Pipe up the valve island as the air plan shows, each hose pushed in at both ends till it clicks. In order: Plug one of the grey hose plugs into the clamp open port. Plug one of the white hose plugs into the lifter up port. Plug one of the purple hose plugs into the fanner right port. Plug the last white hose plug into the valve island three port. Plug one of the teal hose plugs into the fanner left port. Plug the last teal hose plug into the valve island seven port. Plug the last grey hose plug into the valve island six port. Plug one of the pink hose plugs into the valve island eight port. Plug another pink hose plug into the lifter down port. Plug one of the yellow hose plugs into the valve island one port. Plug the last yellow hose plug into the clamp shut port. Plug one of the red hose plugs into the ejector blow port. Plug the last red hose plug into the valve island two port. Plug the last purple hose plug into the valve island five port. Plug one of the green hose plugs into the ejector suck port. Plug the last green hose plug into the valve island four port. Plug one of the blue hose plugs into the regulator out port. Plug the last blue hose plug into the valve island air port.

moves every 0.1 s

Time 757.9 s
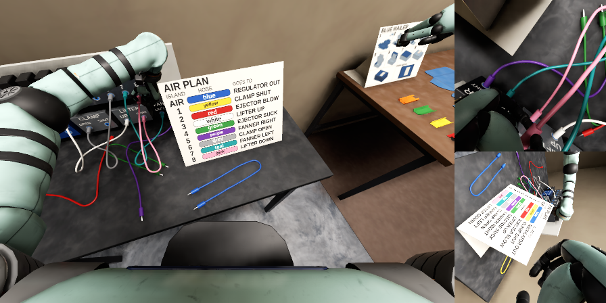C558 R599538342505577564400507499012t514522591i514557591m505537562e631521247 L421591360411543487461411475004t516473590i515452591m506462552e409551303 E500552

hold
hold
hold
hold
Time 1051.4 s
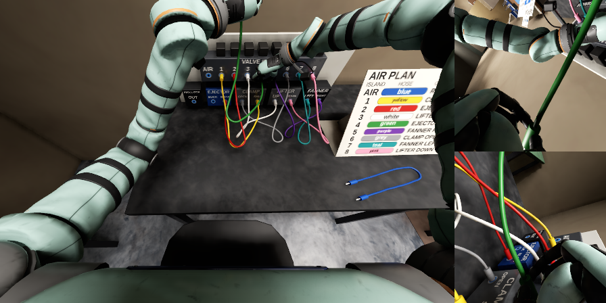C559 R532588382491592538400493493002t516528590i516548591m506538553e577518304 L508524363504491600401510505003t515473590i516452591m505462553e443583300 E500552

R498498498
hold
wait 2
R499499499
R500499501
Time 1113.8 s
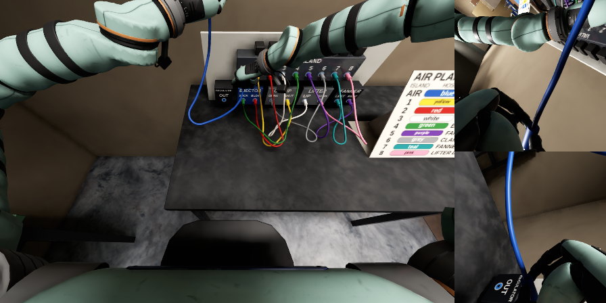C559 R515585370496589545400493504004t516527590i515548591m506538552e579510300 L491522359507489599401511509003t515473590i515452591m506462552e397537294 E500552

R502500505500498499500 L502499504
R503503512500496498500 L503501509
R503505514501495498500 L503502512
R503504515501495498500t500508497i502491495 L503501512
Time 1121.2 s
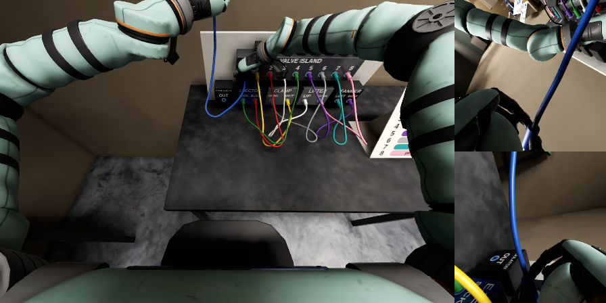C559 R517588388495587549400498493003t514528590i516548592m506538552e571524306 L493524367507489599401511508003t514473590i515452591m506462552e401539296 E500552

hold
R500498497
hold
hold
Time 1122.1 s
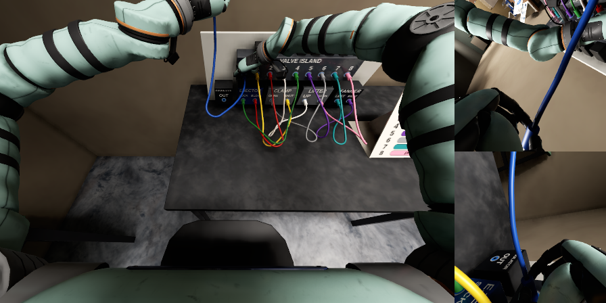C559 R517588388495587549400498493005t514526590i515550592m506538552e571525307 L493524367507489599401511508003t515473590i515452591m506462552e401539297 E500552

Rt500498500i500502500
Rt500497500
Rt500493500i500508499m500499503
Rt500495500m500498506
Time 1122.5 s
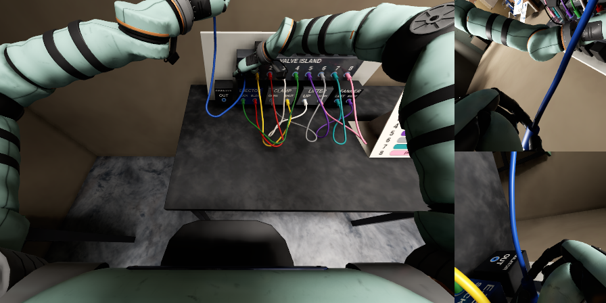C559 R517588388495587549400498493012t514521590i515555592m506538554e571525307 L493524367507489599401511508003t515473590i515452591m506462552e401539297 E500552

Rt500498500i499505499m500499507
Rm500499506
Rm500500504
Rm500500503
hold
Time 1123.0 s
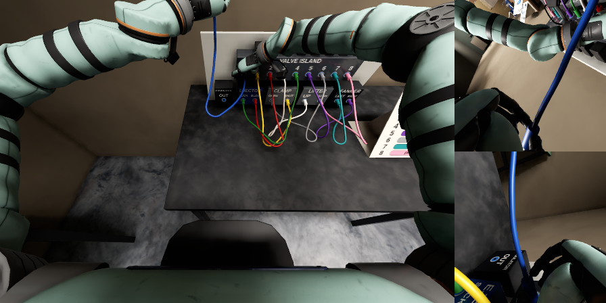C559 R517588388495587549400498493014t514521590i514558591m506536562e571525307 L493524367507489599401511508003t515473590i515452591m506462552e401539297 E500552

hold
R500492494
R500487490
R500486489
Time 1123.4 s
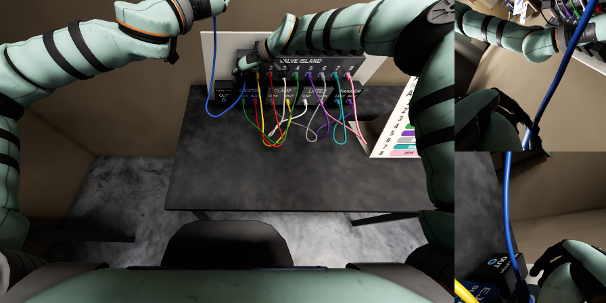C559 R517585386495587549400498493014t514521590i514558591m506537562e573522306 L493524367507489599401511508003t515473590i515452591m506462552e401539297 E500552

R500486491
R501491495
hold
hold
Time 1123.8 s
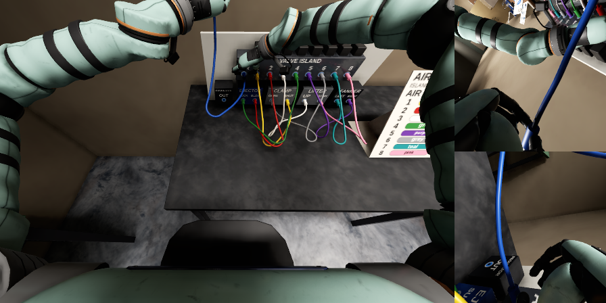C559 R517582385495587549400498493014t514521590i514558591m506537562e574519305 L493524368507489599401511508003t515473590i515452591m506462552e401539297 E500552

hold
R502490493
R505481487499500500500
R509473481
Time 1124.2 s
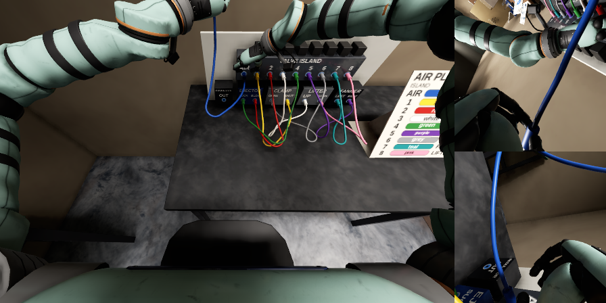C559 R518577381495588548400498493014t514521590i514558591m506537562e576515303 L493524367507489599401511508003t515473590i515452591m506462552e401539297 E500552

R513469477499500500500 L500499498
R517472473498500500500 L500505500
R520479470498499500500 L500512502499501500500
R523489469498498500500 L499520505
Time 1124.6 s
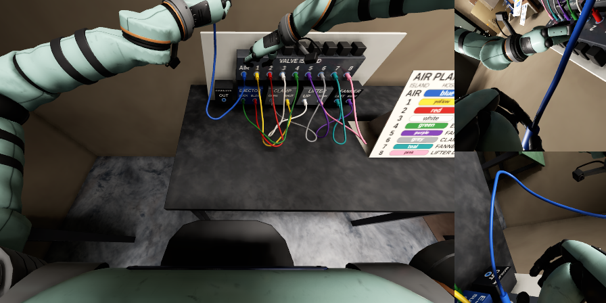C559 R526567369495588547400498493014t514521590i514558591m506537562e585504294 L493528369507490599401511508003t515473590i515452591m506462552e401542297 E500552

R525496468499496500500 L499525506
R527499467499495499500 L499527506500501500500
R528499467498495499500 L498528505
R528500467498496500500 L498528505500501500500
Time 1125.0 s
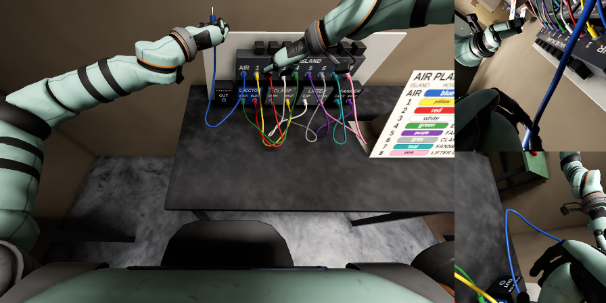C559 R538567355492589545401498486014t514521590i514558591m506537562e599500284 L492541372509490599401511510003t515473590i515452591m506462552e401552297 E500552

R529502468499496500500 L498527505499501500500
R529502469499496499500 L499528505499501500500
R529503470499496499500e529513476 L499528505499501500500
R527503474499496500500e529518478 L498527505497500500500
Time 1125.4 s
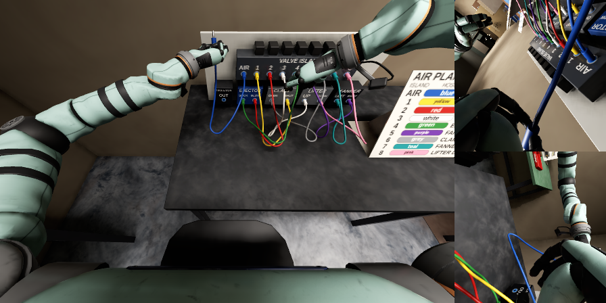C559 R550568342489589545402498481014t514521590i514558591m506537562e613503272 L492554375510492599401511511003t515473590i515452591m506462552e402563296 E500552

R524503479499497500500e523516481 L499527505495499500500
R519502483499498499500e516513485 L499528505494499501500
R514502487 L497528504494499501500
R506500493 L497527504495499500500
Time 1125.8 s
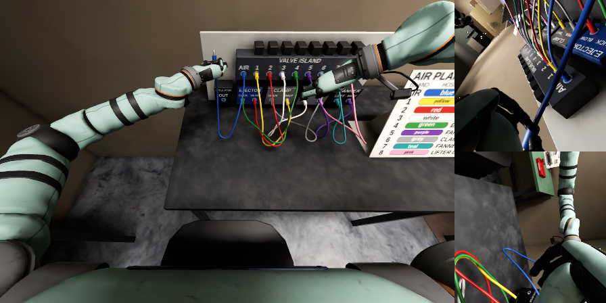C559 R558570336488589544402498478014t514521590i514558591m506537562e621509264 L491567377509501600401511509003t515473590i515452591m506462552e403569295 E500552

L498527504495499500500
L498528503494499500500
L499527503494499501500
R500498498500499500500 L500527502492499501500
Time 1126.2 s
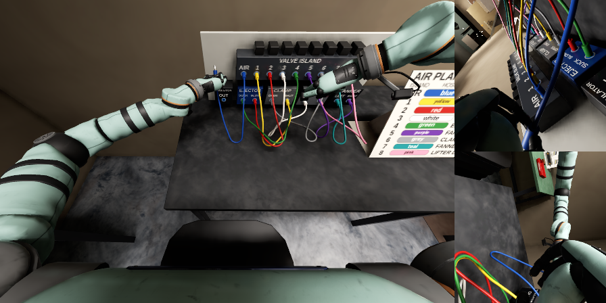C559 R558570336489589544402498478014t514521590i514558591m506537562e621509263 L491581379507510599401511506003t515473590i515452591m506462552e406574294 E500552

L500526502489498501500
R500498499500500500500 L501526502488498502500t502491496i502508496
R499499499 L501526502489499502500t502489495i502510495
L501524502490499502500t502488494i502511494
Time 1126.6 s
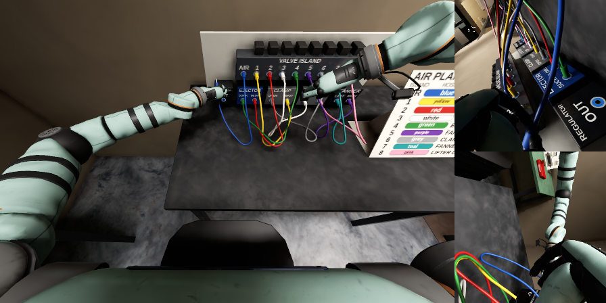C559 R558570336488589543403498477014t514521590i514558591m506537562e621509263 L491594381505527596400510502003t515473590i516452592m506462552e408573296 E500552

L501521501490498502500t502486493i502513492
L501515500492498501500t502485492i502514491
L500510499495499501500t502484491i502514490
L500504499t501486493i502513492
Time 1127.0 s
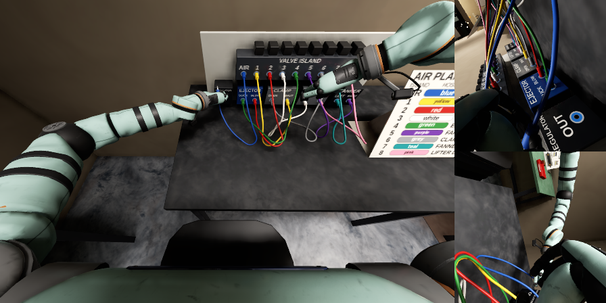C559 R558570336488589543403498477014t514521590i514558591m506537562e621509263 L492601381502536593400508499002t515472590i516452591m506462552e410571298 E500552

L500500499499500500500t501491496i501509495
Lt501494498i501506497
Lt501493497
hold
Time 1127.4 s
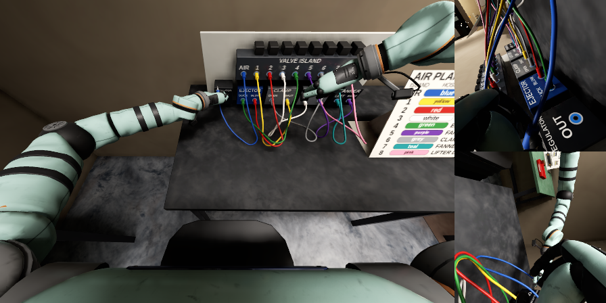C559 R558570336488589543403498477014t514521590i514558591m506537562e621509263 L492601381502537593400508499003t515473590i516452592m506462552e411570298 E500552

hold
hold
L498498499
hold
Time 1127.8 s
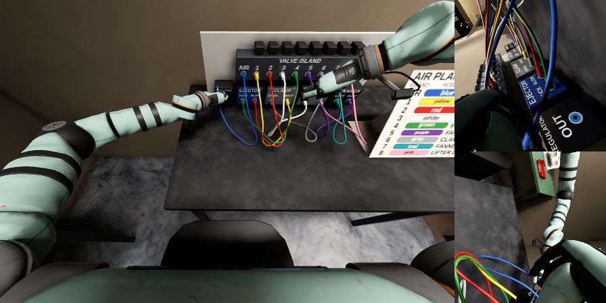C559 R558570336488589543403498477014t514521590i514558591m506537562e621509263 L492601381502537593400508499003t515473590i516452592m506462552e410570298 E500552

hold
hold
L501503499498501500500
L503507499495501501500
R499498499 L504510498492500501500
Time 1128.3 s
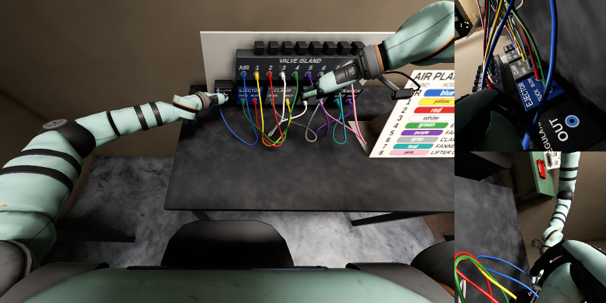C559 R558570336488589543403498477014t514521590i514558591m506537562e621509263 L492603381503539592400508499003t515473590i516452592m506462552e411569299 E500552

L504512498489501501500i501508496
L505513498487501502500t500491496i501509495
L505514498486501503500t501489495i502511494
L504513498485501502500t501487494i502512493
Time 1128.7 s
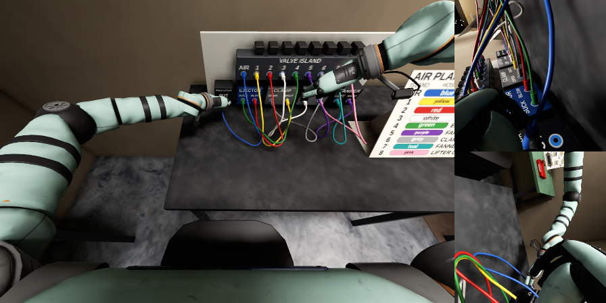C559 R558570336488589543403498477014t514521590i514558591m506537562e621509263 L495611381502557582400505500003t515473590i515452592m506462552e417559304 E500552

L504511498484501502500t502486492i503513491
L503510498483501502500t502484491i503515490
L502507499483501502500t502485492
L500504500485501502500
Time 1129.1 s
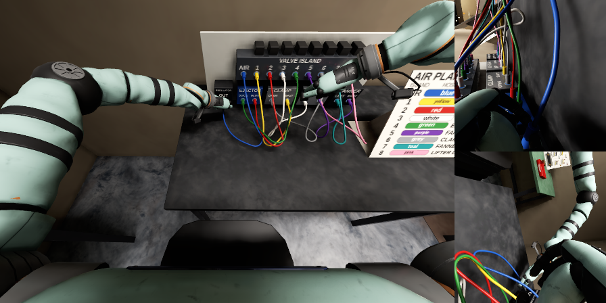C559 R558570336488589543403498477014t514521590i514558591m506537562e621509263 L497617380503575566400503501002t515472590i516452591m506462552e432541309 E500552

L499502500487501502500
R499498498 L499501498490500502500e534490500
L499501498493500502500
L498501497496500501500t501489495i502511494
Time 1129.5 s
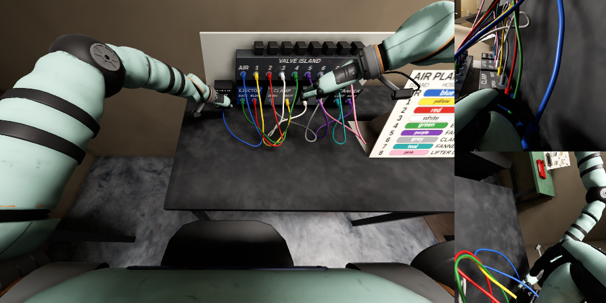C559 R558570336488589543403498477014t514521590i514558591m506537562e620509263 L496618380502584555400501501002t515472590i516453591m506462552e446534309 E500552

L498499498498500500500t501494497i501507496
Li501506497
hold
Lt500493497
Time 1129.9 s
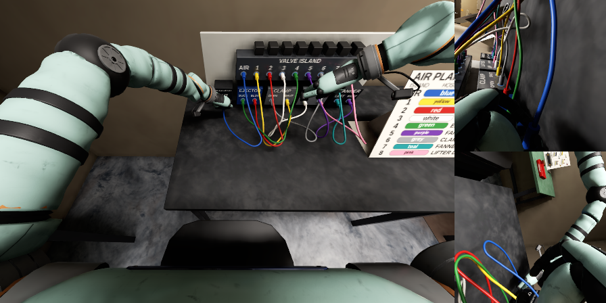C559 R558570336488589543403498477014t514521590i514558591m506537562e621509263 L497618380502585552400501501003t515473590i515452592m506462552e448534309 E500552

hold
hold
hold
hold
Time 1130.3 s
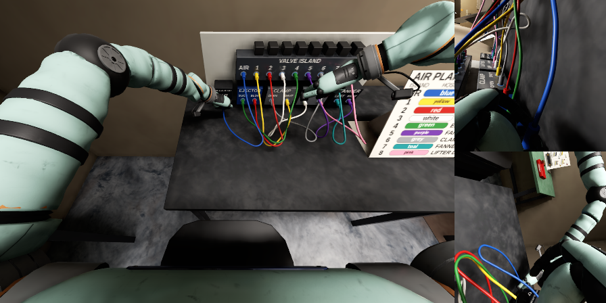C559 R558570336488589543403498477014t514521590i514558591m506537562e621509263 L497618380501585552400501501003t515473590i515452592m506462552e448534309 E500552

hold
hold
hold
hold
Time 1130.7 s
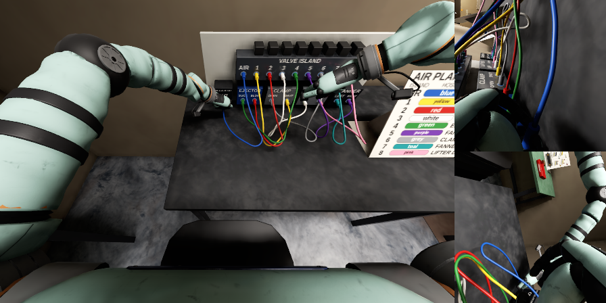C559 R558570336488589543403498477014t514521590i514558591m506537562e621509263 L497618380501585552400501501003t515473590i515452592m506462552e448534309 E500552

hold
hold
L499499501
L499499505
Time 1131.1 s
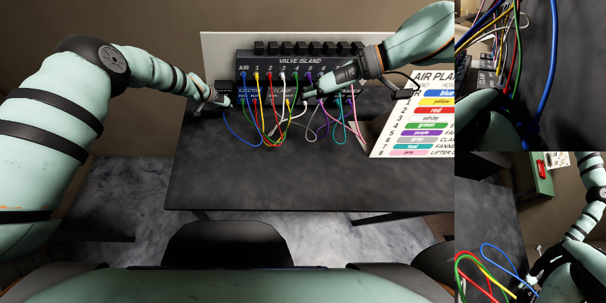C559 R558570336488589543403498477014t514521590i514558591m506537562e621509263 L497618380501585552400501501003t515473590i515452592m506462552e448534309 E500552

L500499506
L500499505e503510501
L499499502
hold
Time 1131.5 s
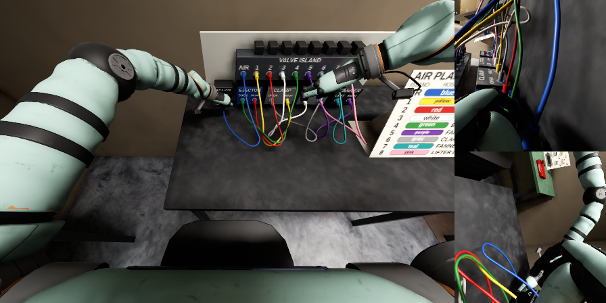C559 R558570335488589543403498477014t514521590i514558591m506537562e621509263 L497619383501585552400501501003t515473590i515452592m506462552e449537309 E500552

hold
hold
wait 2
L499498499
L499498500
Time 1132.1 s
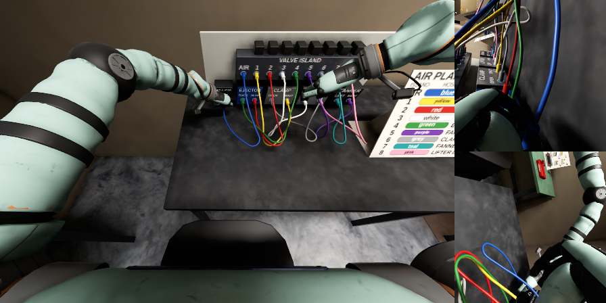C559 R558569335488589543403498477014t514521590i514558591m506537562e621509263 L497618383501585552400501501003t515473590i515452592m506462552e449537309 E500552

L499498501
L499499502e500508500
L499499501e499508500
L499498501e500506500
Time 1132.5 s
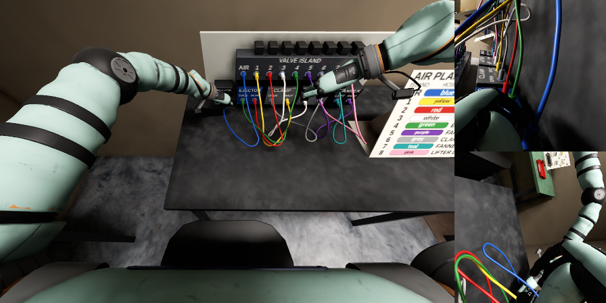C559 R558570335488589543403498477014t514521590i514558591m506537562e621509263 L497619384501585552400501501003t515473590i515452592m506462552e449539309 E500552

L499498501e501506500
L499498501e501506500
L499498501t500494498i501507496e501506500
L499498501e501506500
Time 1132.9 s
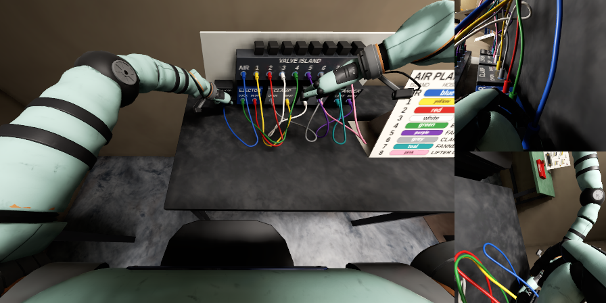C559 R558570335488589543403498477014t514521590i514558591m506537562e621509263 L497619385501585552400501501003t515473590i515452592m506462552e449540310 E500552

hold
Lt501492497i502508495
Lt501490496i502510494
Lt501488495i503511493
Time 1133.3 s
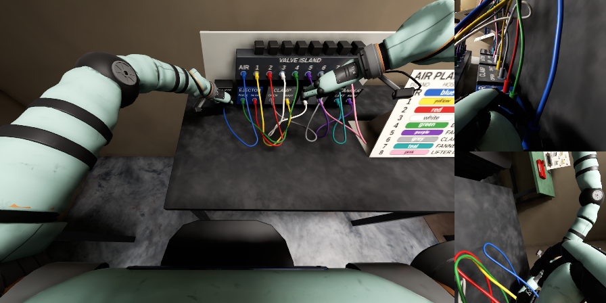C559 R558569335488589543403498477014t514521590i514558591m506537562e621509263 L497618386501585552400501501003t515473590i516452591m506462552e449540310 E500552

Lt500487494i502513492
L498498500t501484492i503515490
L498498502501500500500
L499498503t501485492i503515490
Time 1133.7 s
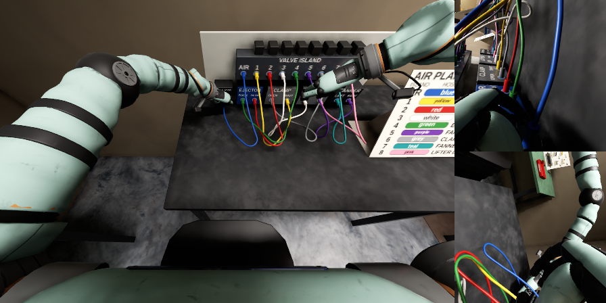C559 R558569335488589543403498477014t514521590i514558591m506537562e621509263 L497618386501585552400501501002t516472590i516452591m506462552e449541310 E500552

L499498503e501509500
L499498503e500509500
L498498503501500500500e501508500
L499498503e501508500
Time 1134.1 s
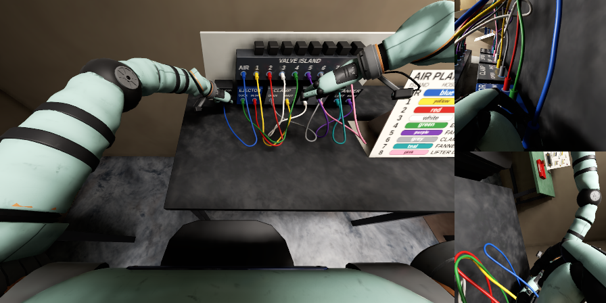C559 R558570336488589544403498477014t514521590i514558591m506537562e621509264 L497619388502585553400501502002t516472590i516452591m506462552e449543310 E500552

L498498505
L498498505
L498498506501499500500
L498498506
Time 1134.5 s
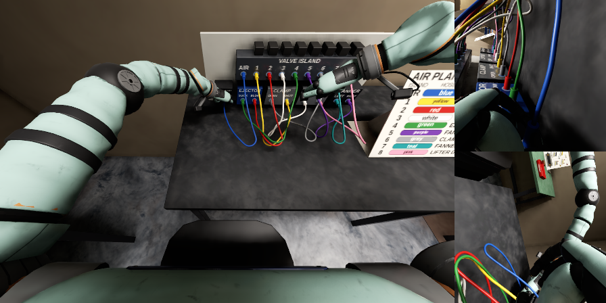C559 R558570336488589544403498477014t514521590i514558591m506537562e621509264 L497619389501585553400501501002t517472589i516452591m506462552e449545311 E500552

L498498506501500500500
L498498507e502511500
L498498508e501511499
hold
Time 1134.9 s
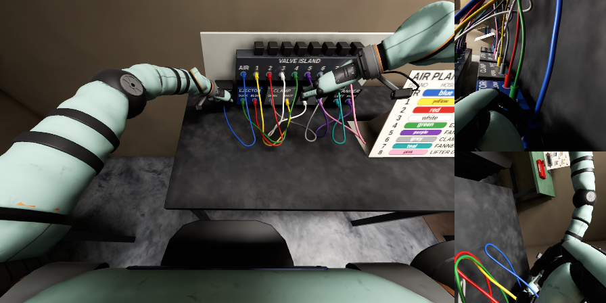C559 R558570336488589544403498477014t514521590i514558591m506537562e621509265 L497619390502585553400501502002t517472589i516453591m506462552e449547311 E500552

hold
L499497504
hold
hold
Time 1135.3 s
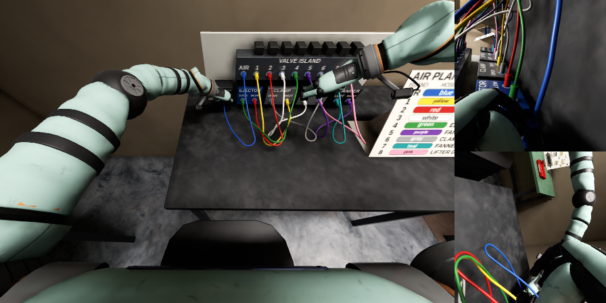C559 R558569336488589544403498477014t514521590i514558591m506537562e621509265 L497619390502585553400501502002t518472589i516453591m506462552e449548311 E500552

L498497501
L498497499
L499498497
L499497494
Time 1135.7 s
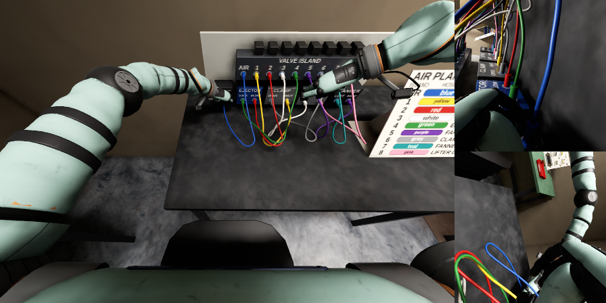C559 R558570336488589543403498477014t514521590i514558591m506537562e621509264 L497619389501584554400501502002t517472589i516452591m506462552e448545310 E500552

L499497494
L499498494
L500497494
hold
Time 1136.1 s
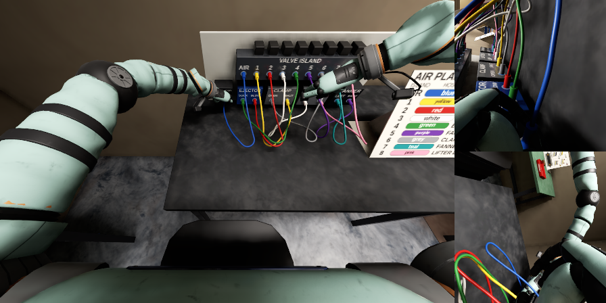C559 R558570335488589543403498477014t514521590i514558591m506537562e621509262 L497618388501584554400501501002t515471589i515452592m506462552e446543309 E500552

hold
hold
L499497497
hold
